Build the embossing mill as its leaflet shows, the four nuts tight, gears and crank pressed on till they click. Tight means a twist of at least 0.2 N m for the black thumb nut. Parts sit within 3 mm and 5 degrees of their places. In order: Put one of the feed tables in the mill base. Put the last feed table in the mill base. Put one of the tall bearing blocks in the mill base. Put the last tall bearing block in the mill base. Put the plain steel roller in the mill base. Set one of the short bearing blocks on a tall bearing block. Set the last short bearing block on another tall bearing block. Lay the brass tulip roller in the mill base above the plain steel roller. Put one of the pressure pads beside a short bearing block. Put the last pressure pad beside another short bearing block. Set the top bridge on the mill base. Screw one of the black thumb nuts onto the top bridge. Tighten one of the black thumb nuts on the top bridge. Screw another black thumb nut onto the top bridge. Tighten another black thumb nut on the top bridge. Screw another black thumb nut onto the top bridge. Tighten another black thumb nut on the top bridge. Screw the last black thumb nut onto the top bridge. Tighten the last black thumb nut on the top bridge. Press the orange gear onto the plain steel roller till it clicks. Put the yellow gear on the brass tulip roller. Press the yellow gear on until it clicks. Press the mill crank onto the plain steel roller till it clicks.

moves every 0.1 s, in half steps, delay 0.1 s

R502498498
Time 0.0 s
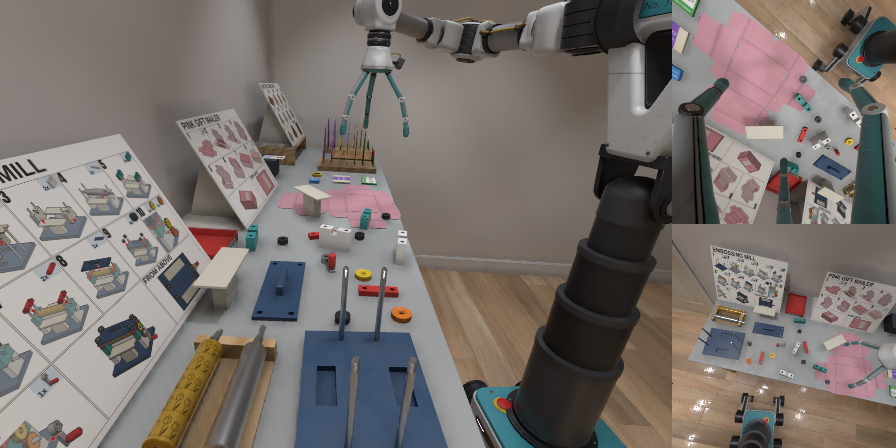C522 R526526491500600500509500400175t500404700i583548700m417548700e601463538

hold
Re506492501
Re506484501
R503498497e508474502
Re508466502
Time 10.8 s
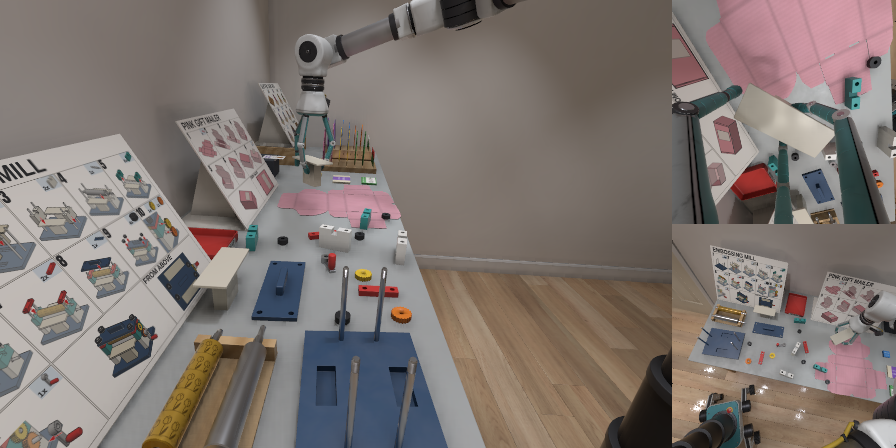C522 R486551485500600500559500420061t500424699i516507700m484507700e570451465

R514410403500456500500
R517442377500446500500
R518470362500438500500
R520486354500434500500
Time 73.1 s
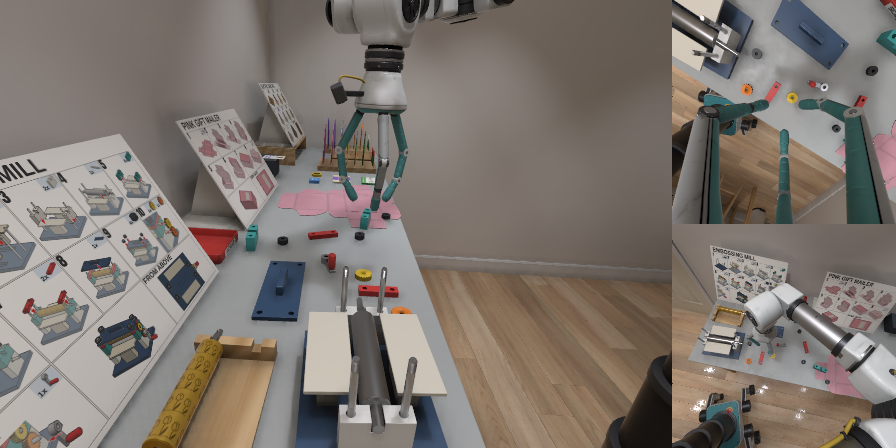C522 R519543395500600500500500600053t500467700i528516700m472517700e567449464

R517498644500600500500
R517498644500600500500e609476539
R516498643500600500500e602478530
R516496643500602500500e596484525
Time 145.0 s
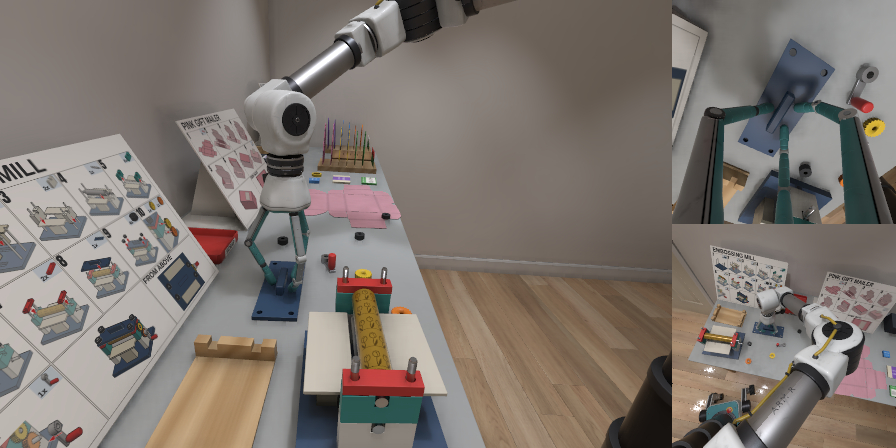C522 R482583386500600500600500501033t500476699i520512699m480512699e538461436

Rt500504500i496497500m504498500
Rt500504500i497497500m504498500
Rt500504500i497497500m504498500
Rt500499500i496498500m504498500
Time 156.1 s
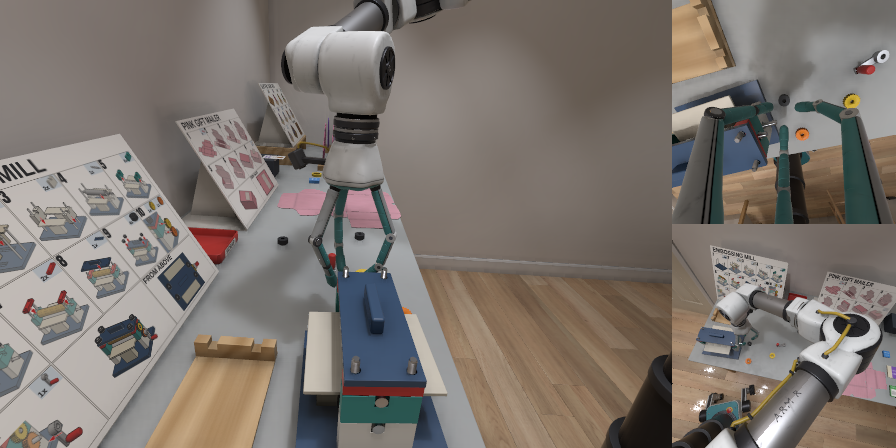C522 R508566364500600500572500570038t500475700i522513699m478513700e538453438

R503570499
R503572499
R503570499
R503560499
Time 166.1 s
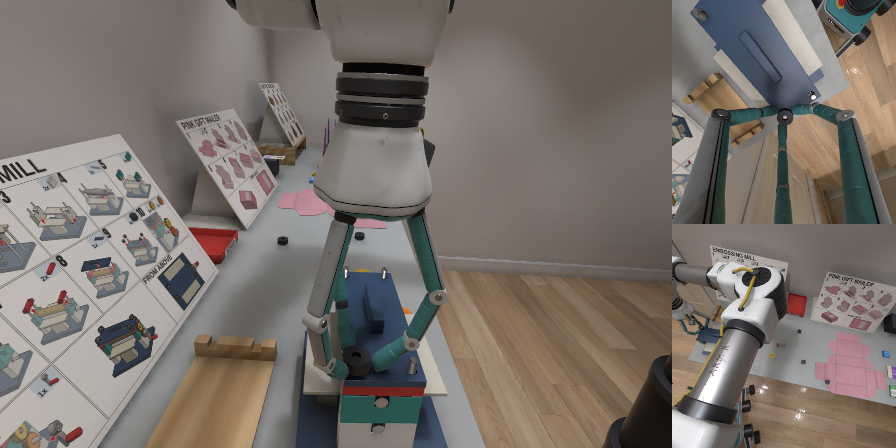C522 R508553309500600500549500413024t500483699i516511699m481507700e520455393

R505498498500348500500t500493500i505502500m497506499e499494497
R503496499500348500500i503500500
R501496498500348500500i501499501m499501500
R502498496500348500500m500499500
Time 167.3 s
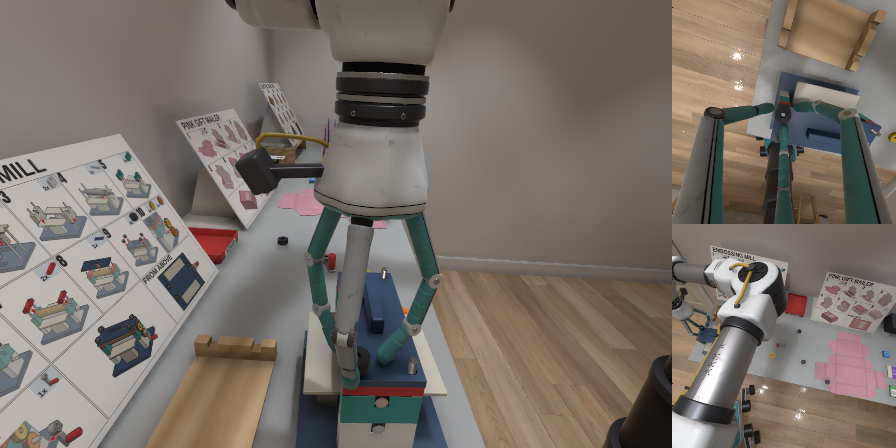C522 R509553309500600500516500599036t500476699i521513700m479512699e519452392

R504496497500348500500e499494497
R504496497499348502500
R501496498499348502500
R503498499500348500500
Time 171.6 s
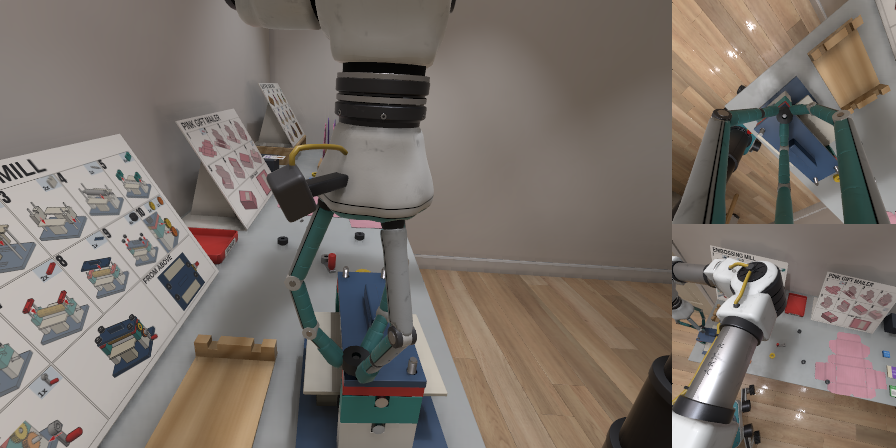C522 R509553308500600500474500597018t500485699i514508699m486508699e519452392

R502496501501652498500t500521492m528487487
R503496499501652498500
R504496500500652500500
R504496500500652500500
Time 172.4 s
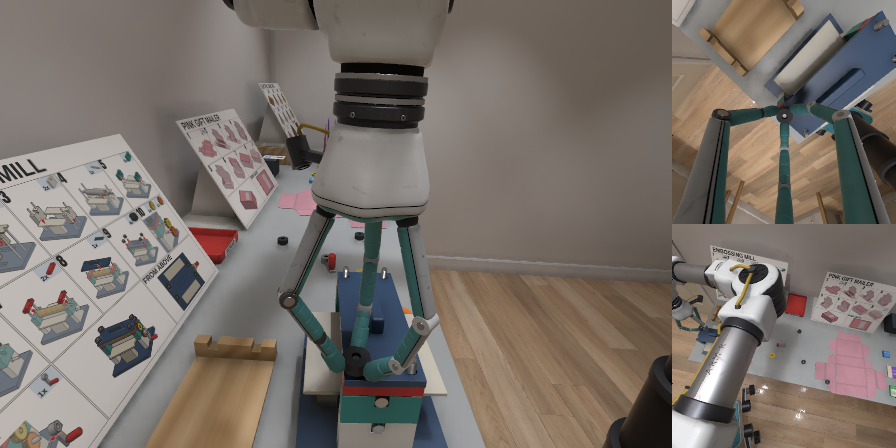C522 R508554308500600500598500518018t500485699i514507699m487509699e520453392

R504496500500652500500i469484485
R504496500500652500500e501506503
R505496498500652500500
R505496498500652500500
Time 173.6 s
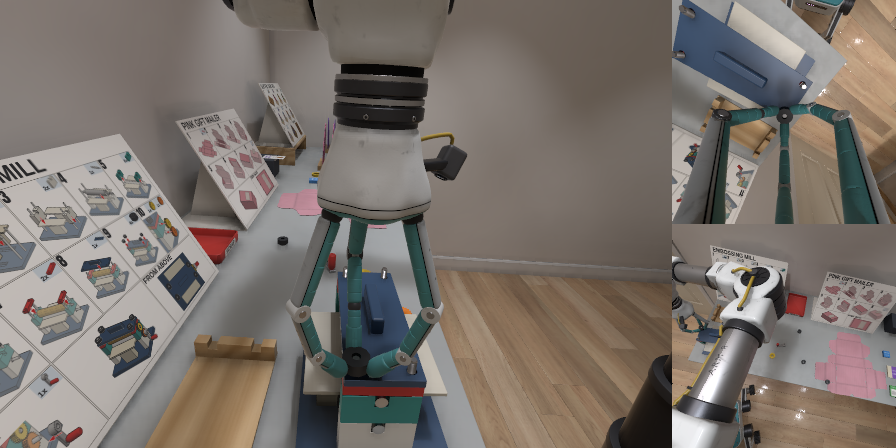C522 R508554308500600500505500400018t500485699i514508699m487509698e520455392

R504496497500490500500t500505498i492496497m507496497
R504496497500452500500t500499500i501500500m500501500
R504496497500408500500t500499500i501501500m499501500
R503496499500374500500t500499500i502501500m499502500
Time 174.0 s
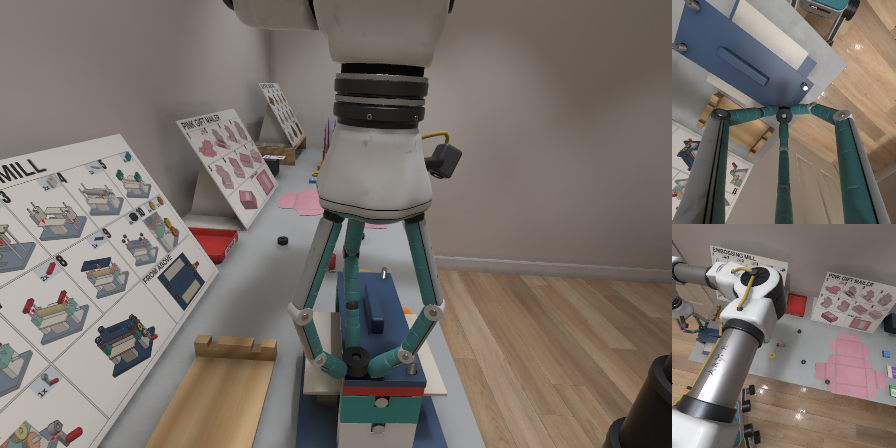C522 R508554308500600500517500402022t500483699i515509700m484509699e520455392

R503498499500358500500t500499500i502501500m499502500e500494504
R503498499500352500500t500495500i505503500m496503500
R503498499500350500500t500494500m496502500
R503498499500350500500t500494500
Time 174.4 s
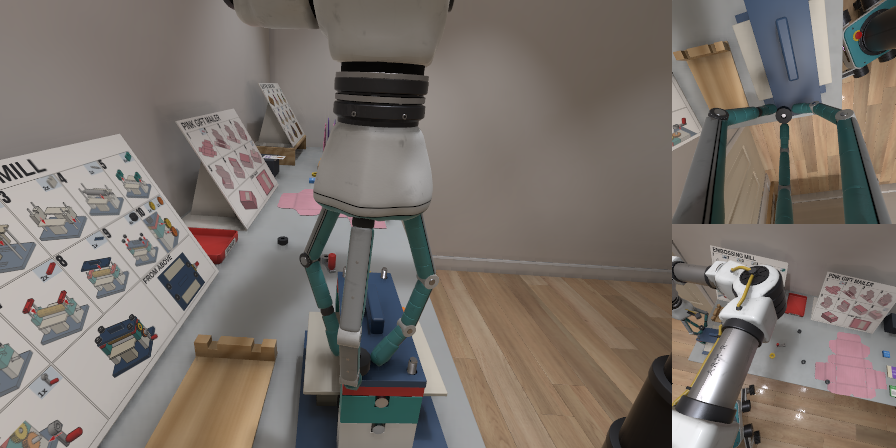C522 R509553308500600500580500440030t500479699i519511700m482512699e520454392

R503498499500350500500t500498500m498500500
R503498499499348502500i501500500e500494504
R503498499499348502500
R503498499499348502500
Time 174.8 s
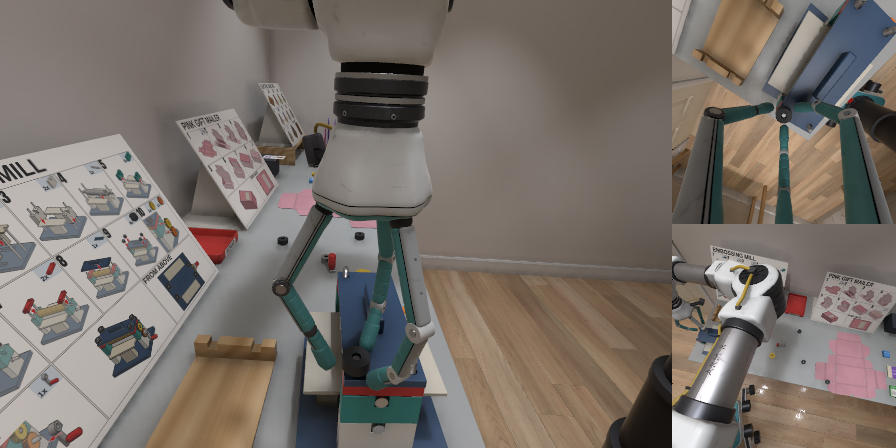C522 R509553308500600500598500518036t500475699i521512700m479512699e520454392

R503498499500350500500
R503498499500350500500
R503498499500350500500e499494497
R503498499500348500500
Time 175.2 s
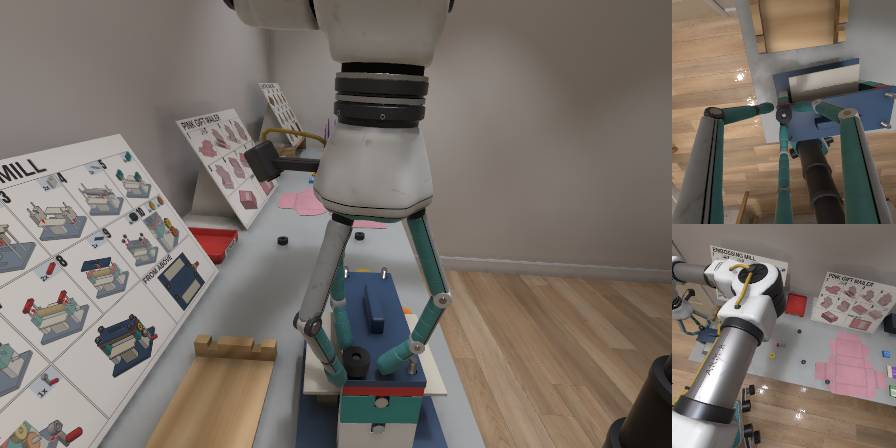C522 R509553308500600500555500584036t500476699i521512700m479512699e519453392

R503498499499348502500
R503498499499348502500
R503498499500348500500
R503498499500348500500
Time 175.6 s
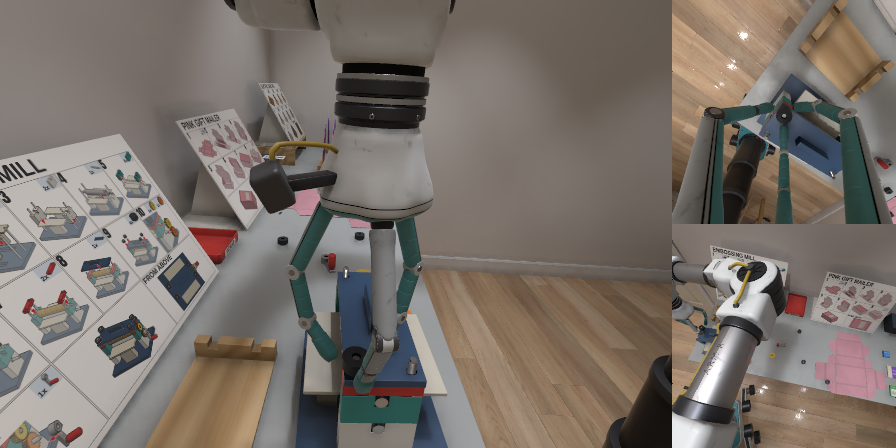C522 R508554308500600500476500597036t500476699i521512700m479512699e519452392

R503498499500350500500e499496497
R503498499500350500500
R503496499500350500500
R503498499500348500500
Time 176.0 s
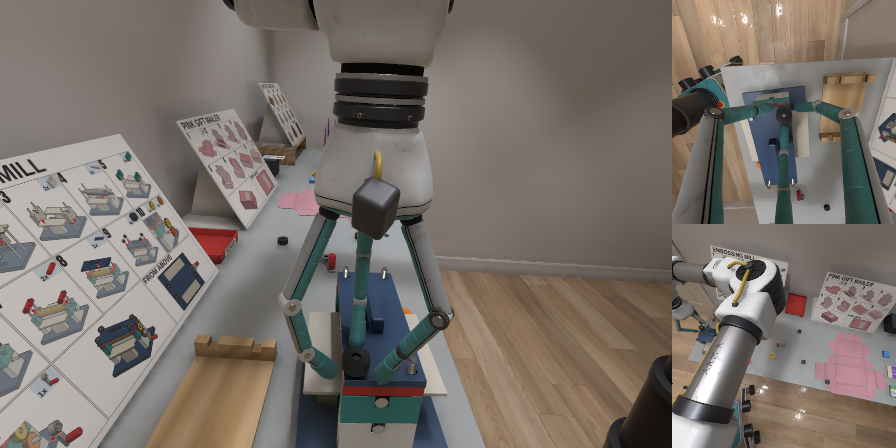C522 R508554308500600500413500549036t500476699i521512700m479512699e519452391

R503498499500348500500
R503498499500348500500
R503498499499348502500e500498500
R503498499499348502500
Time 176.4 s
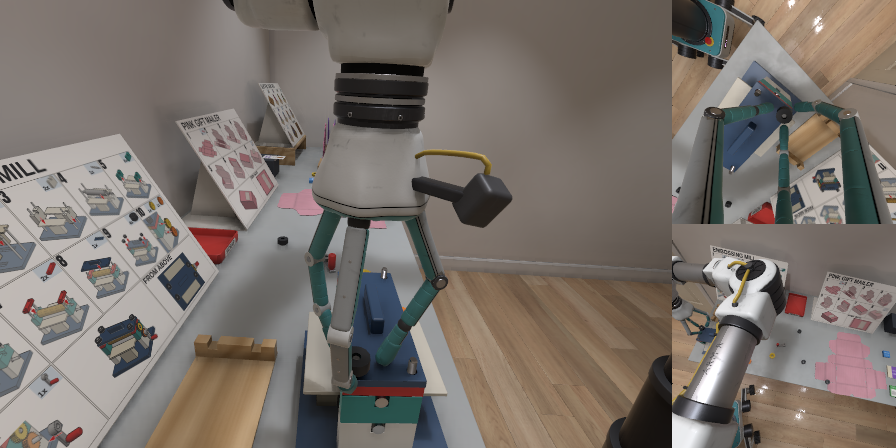C522 R509554308500600500405500469036t500476699i521512700m479512699e519452391

R503498499500356500500
R503498499500394500500
hold
hold
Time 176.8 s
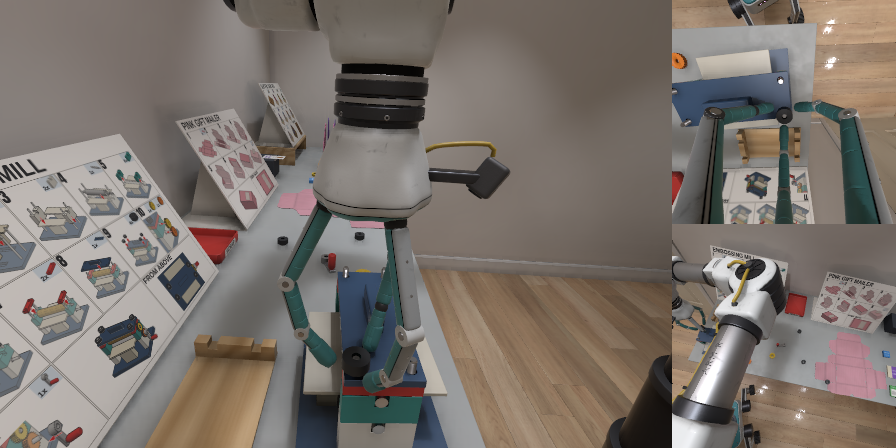C522 R509554308500600500448500415036t500476699i521512700m479512699e519451391

hold
hold
hold
Rt500502501i497498500m501499501
Rt500504501i495497500m503498501
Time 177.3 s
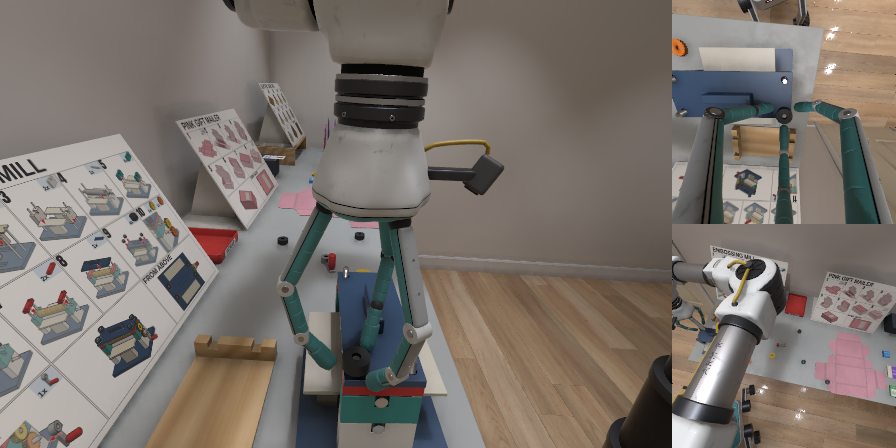C522 R509554308500600500454500411036t500476699i521512700m479512699e519451392

Rt500505500m504498500
Rt500506500i495497500m505497500
Rt500506500i495497500m505497500
Rt500505500i495497500m505497500
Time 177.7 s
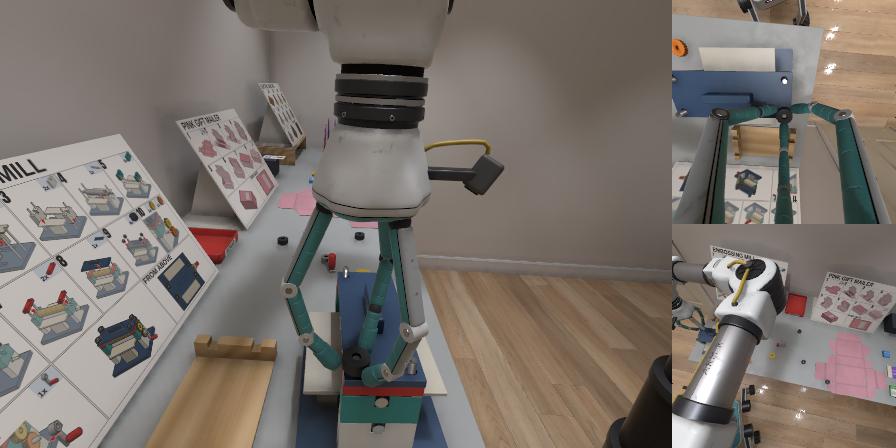C522 R509554308500600500454500411024t500482700i516509700m483510700e519451392

Rt500502499i498499499m502499499
Rt500510496i487493495m513493495
Rt500519493i477487490m523487490
Rt500524490i469482485m530482485
R504496497500506500500t500523491m529482486
R504496497500544500500
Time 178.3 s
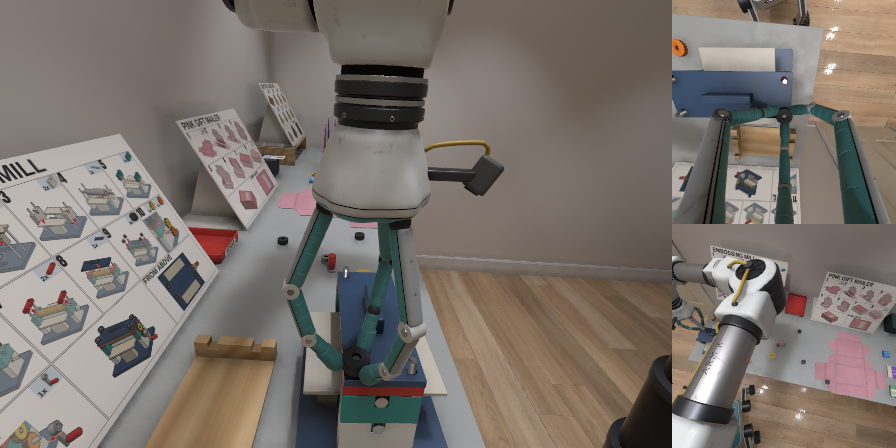C522 R509554308500600500454500411018t500485699i513509699m486509699e519451391

R502496496500590500500i471482486
R501496498500624500500e500500500
R503496499500642500500
R503496499502648501500
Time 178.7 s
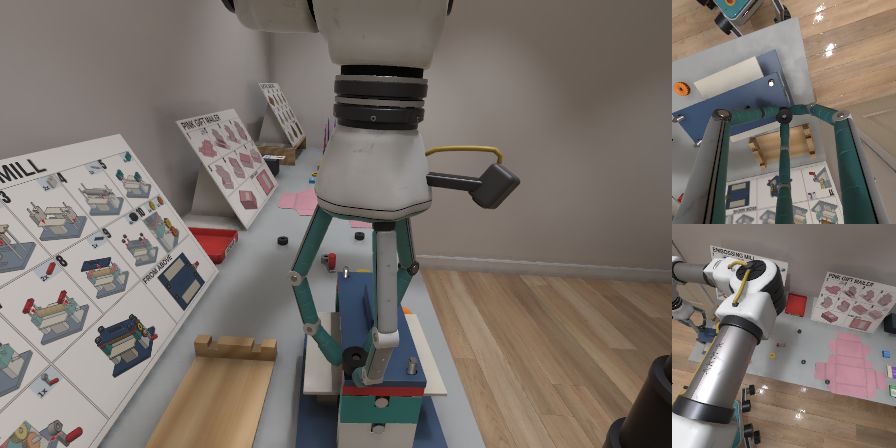C522 R509554308500600500419500441018t500485699i514508699m486509699e519452392

R503496499502650501500
R503496499500652500500
R503496499500652500500m527480487e500500500
R503496499500652500500
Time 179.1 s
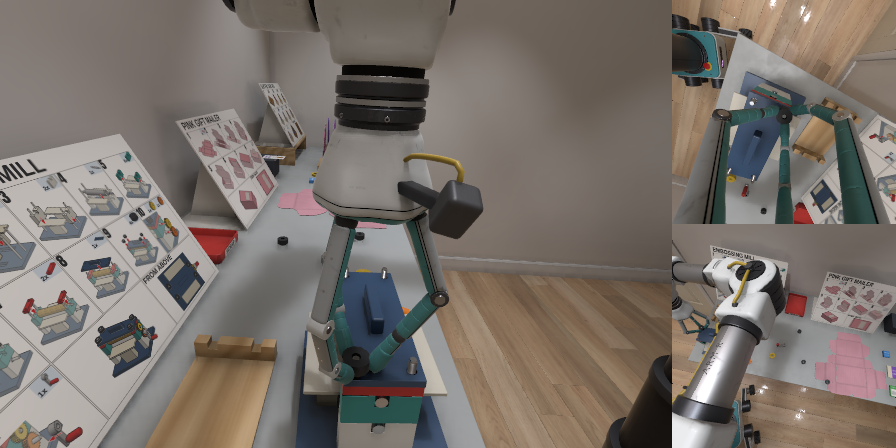C522 R509554308500600500402500518018t500485699i514508699m487509699e519452391

R503496499500652500500
R503496499500652500500
R503496499500652500500
R503496499500652500500
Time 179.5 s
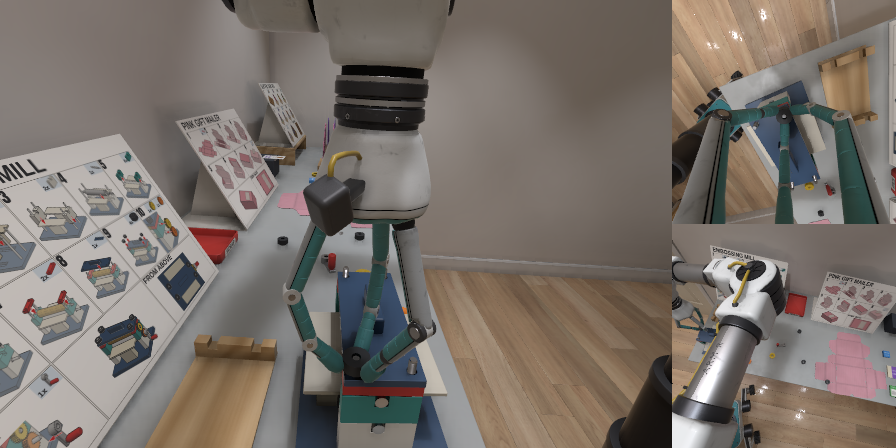C522 R508554308500600500447500585018t500485699i514508699m486509699e519452392

R503496499500652500500e500502500
R503496499500652500500
R503496499500652500500
R503496499500652500500
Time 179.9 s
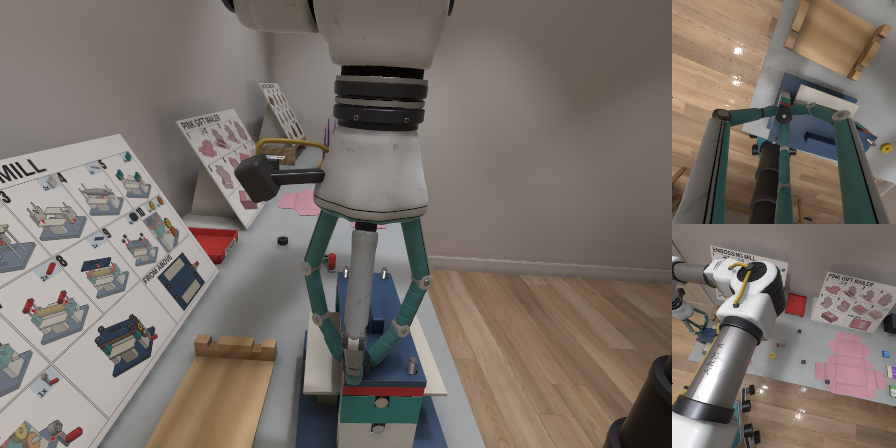C522 R508554308500600500526500597018t500485699i514508699m486509699e519452392

R503496499500652500500
R503496499500652500500
R504496500500652500500e500502500
R504496500500652500500i471482486m526480487
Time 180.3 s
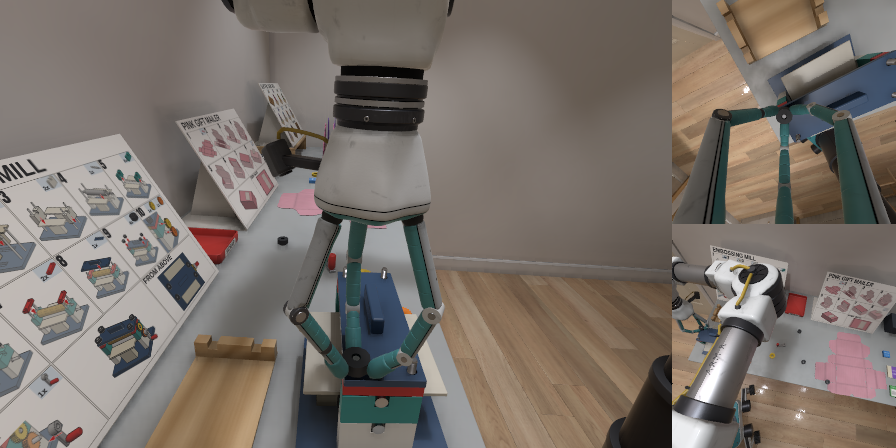C522 R508554308500600500588500547018t500485699i514508699m486509699e520454392

R503496499500652500500
R503496499500652500500
R504496497500652500500
R504496497500652500500e501504503
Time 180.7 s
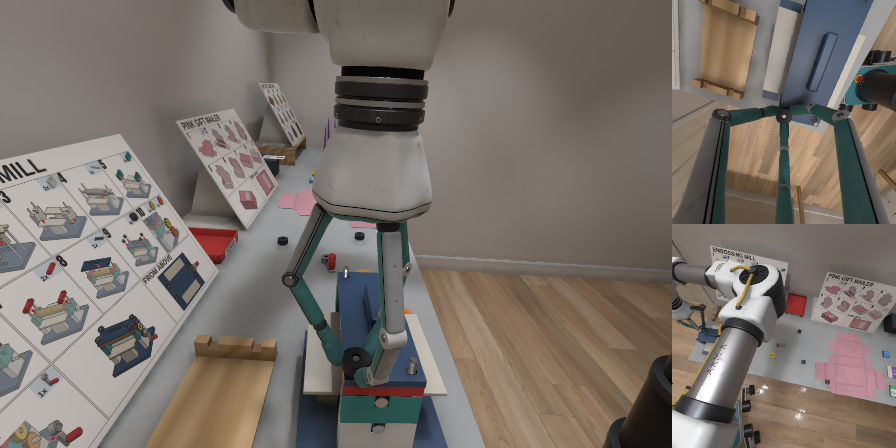C522 R508554308500600500594500467018t500485699i513508699m486509699e520454392

R503496499500652500500
R503496499500650500500
R503496499500644500500
R503496499500606500500
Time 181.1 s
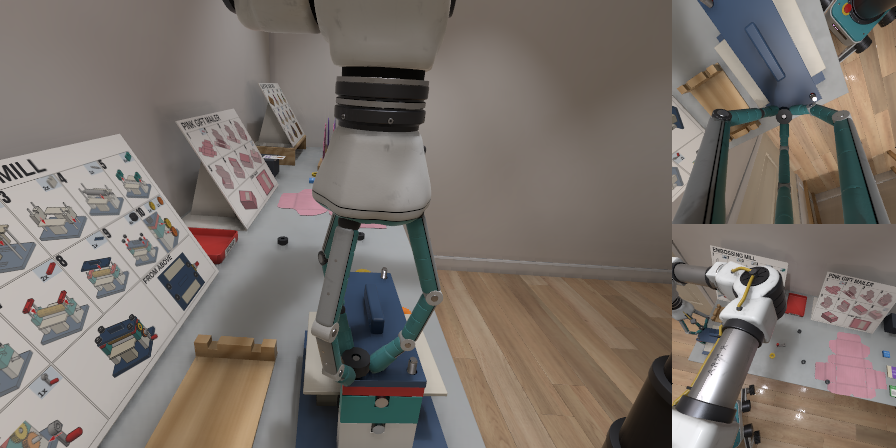C522 R508554308500600500541500409018t500485699i513508699m486509699e520455392

R503496499500562500500
Rt500522492i472481486m526479487
hold
hold
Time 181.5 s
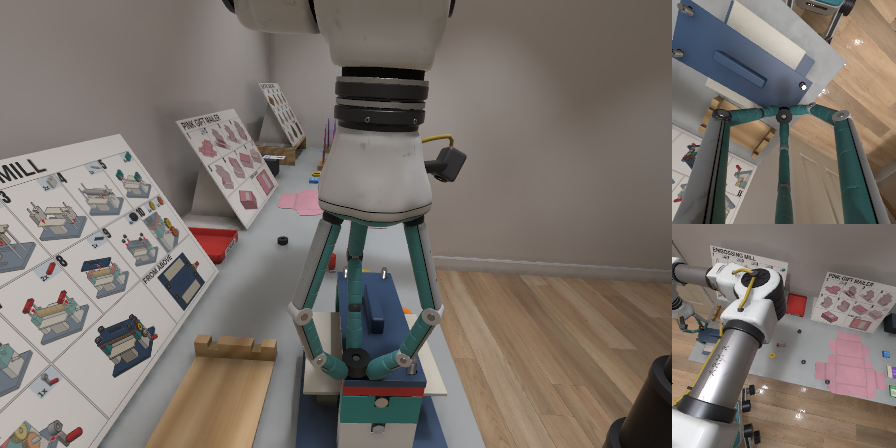C522 R508554308500600500506500400018t500485699i513508699m486508699e520456393

hold
Rt500517494i478485490m520484491
R503496499500490500500t500506498i493495497m507495497
R503496499500452500500t500499500i501500500m499500500
R503496499500410500500t500499500i501501500m499501500e499492502
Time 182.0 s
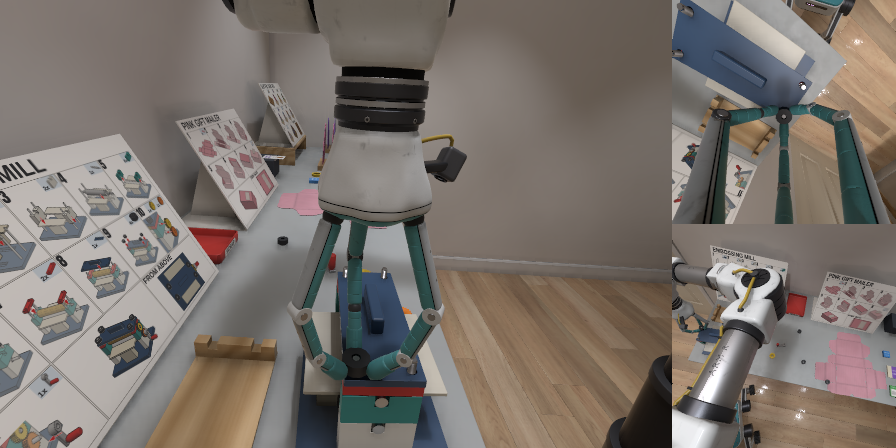C522 R509554308500600500508500400020t500484699i514509699m485508699e520456393

R503496499500376500500t500498500i502500500m499501500
R503496499500360500500t500498500i502500500m499501500
R503498499500352500500t500495500i506502500m496503500
R503498499500350500500t500494500m496503500
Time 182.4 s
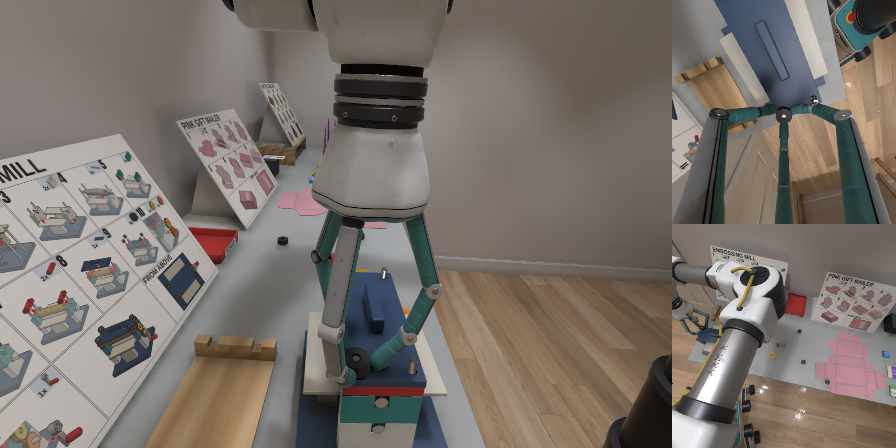C522 R508554308500600500566499425025t500481699i516510700m483510699e520455392

R503498499499350502500t500496500e499494497
R503498499499350502500
R504498497499350502500m499500500
R504498497500348500500
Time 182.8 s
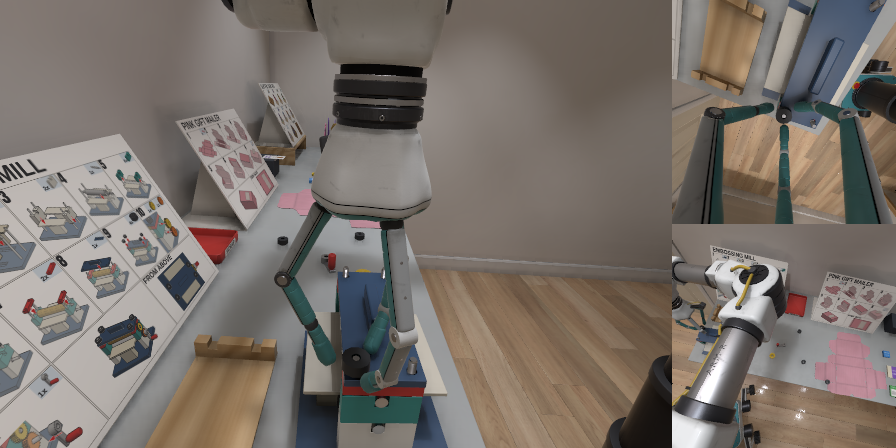C522 R508554308500600500600500496035t500476699i521512700m480512699e520454392

R504498497500348500500
R503498499500350500500
R503498499499350502500e499494497
R503498499499350502500
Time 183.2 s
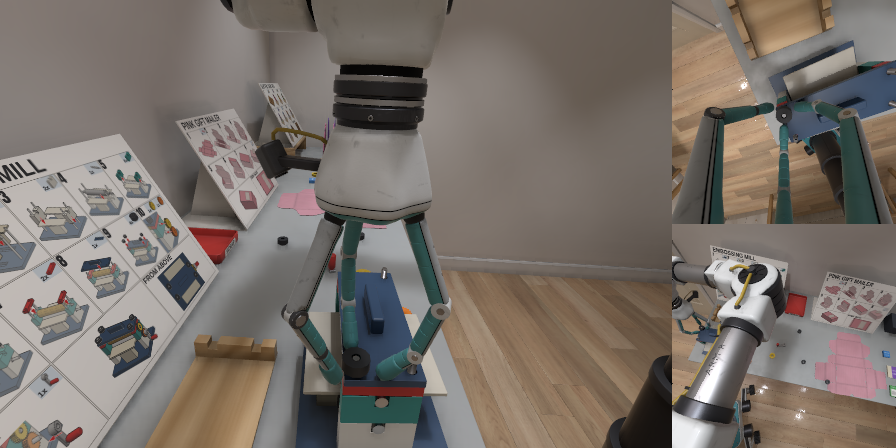C522 R509554308501600500571499570036t500476699i521512700m479512700e519453392

R503498499499350502500
R503496499500350500500
R503496499500350500500
R503496499500348500500
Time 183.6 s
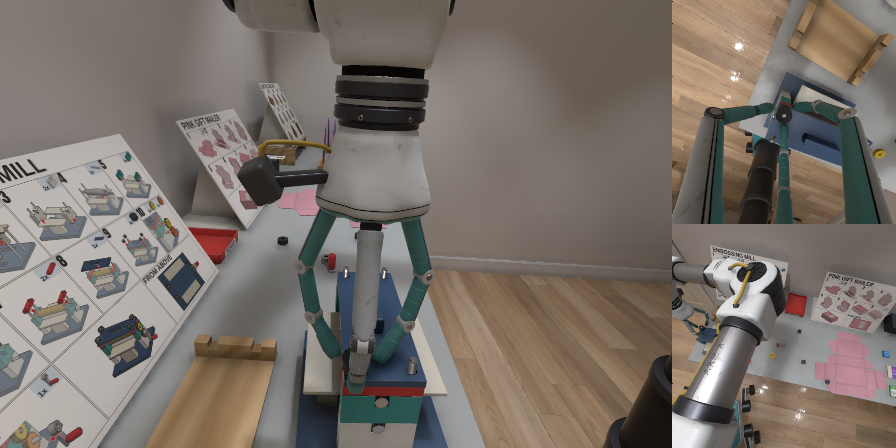C522 R509554308500600500498500600036t500476699i521512700m479512700e519452392

R503498499499348502500e499496497
R503498499499348502500
R503498499500350500500
R503498499500350500500
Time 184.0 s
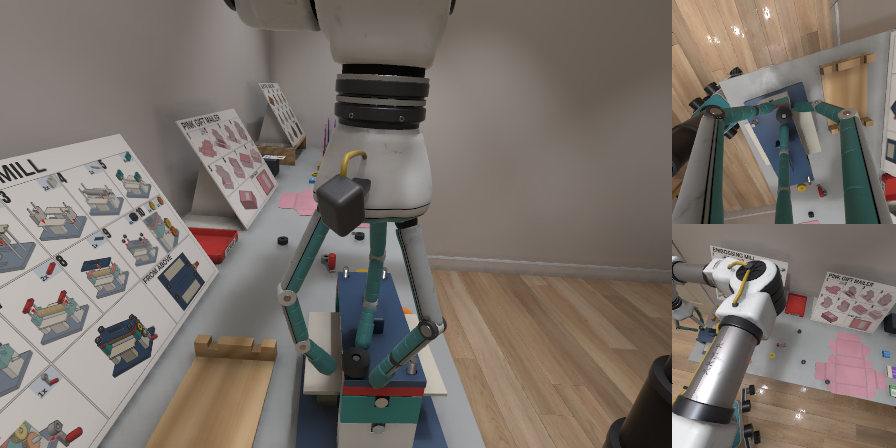C522 R508554308500600500425500566036t500476699i521512700m479512700e519452392

R503498499500350500500
R503498499500350500500
R503498499500350500500e499496497
R503498499500350500500
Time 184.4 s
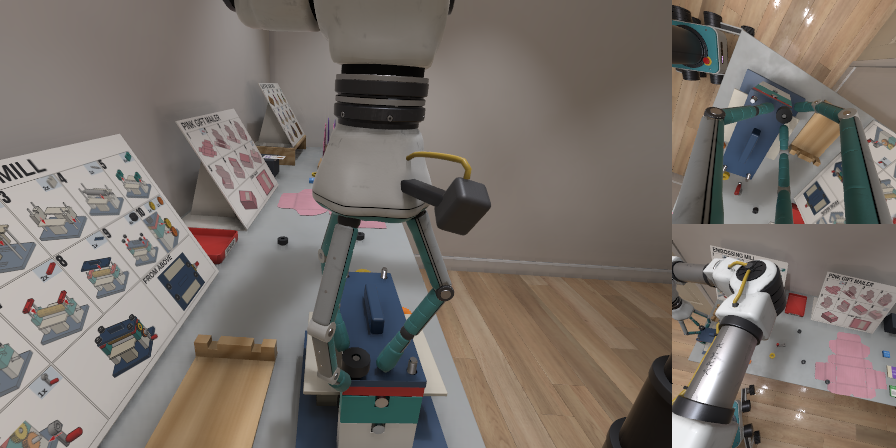C522 R509554308500600500400500491036t500476699i521512700m479512700e519452392

R501498498500350500500
R502498496500356500500
R503498499499394502500
hold
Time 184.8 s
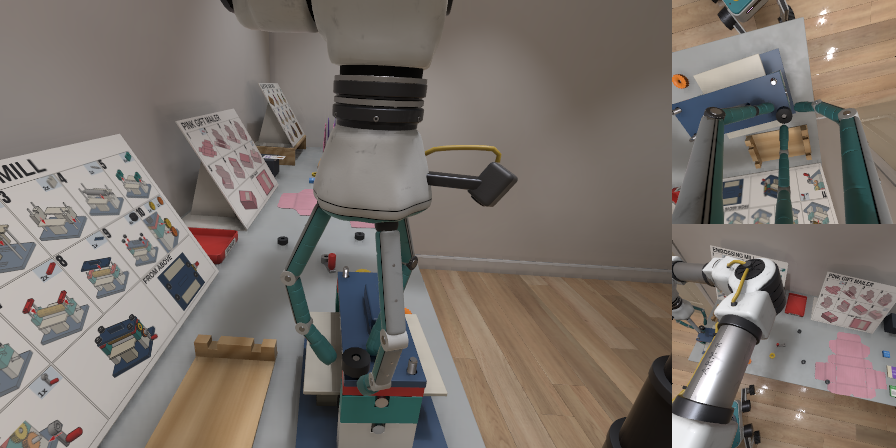C522 R508554308500600500437500423036t500476699i521512700m479512700e519451391

R503496499500474500500
hold
hold
hold
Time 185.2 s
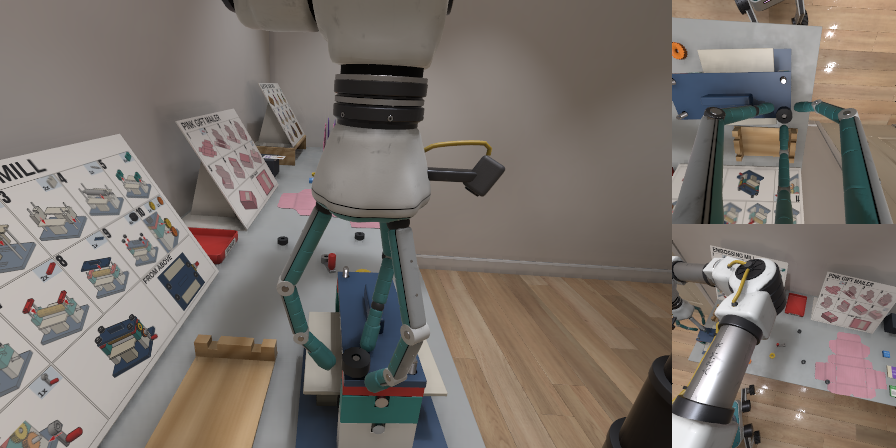C522 R508554308500600500451500413036t500476699i521512700m479512700e519451391

hold
Rt500502500i497498500m502499500
Rt500504500i495497500m504497500
hold
Rt500504501i495497500m504498500
Rt500504501i495497500m505498500
